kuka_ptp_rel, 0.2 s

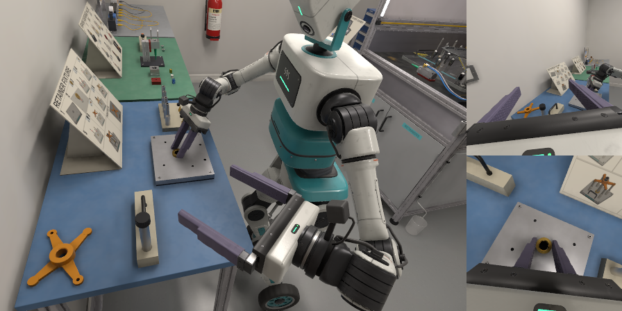R joints 44 25 -58 116 -145 93 42, 472 -45 43, 42 19 -88, 42 -91 0, 41. L joints -12 47 61 106 -57 81 -45, 396 435 344, 73 -68 -7, -68 -73 2, 128. Torso joints 361. Base. Camera 446 761 709, -17 -75 -64, -99 13 11

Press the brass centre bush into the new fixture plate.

R: GRIP(56.1)
